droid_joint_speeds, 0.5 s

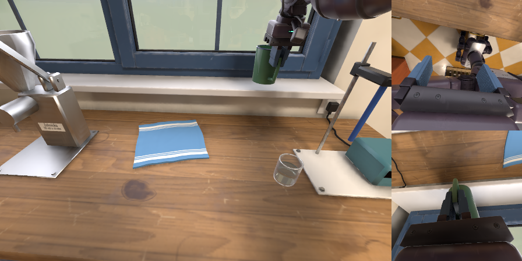R joints 131 49 -107 54 -60 81 21, 841 -197 1151, 13 3 -99, -11 99 1, 11. L joints 162 105 -92 124 -44 115 -120, 398 323 1308, 0 0 -100, 0 -100 0, 94. Torso joints 161. Head 4 34. Camera 261 7 1281, 82 6 -56, 7 -100 0

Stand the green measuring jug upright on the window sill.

[-0.21, -0.34, 0.02, -0.79, 0.02, 0.13, -0.20, 1.00, 0.00, 0.00, 0.00, 0.00, 0.00, 0.00, 0.00, 0.00, 0.000, 0.00, 0.00]
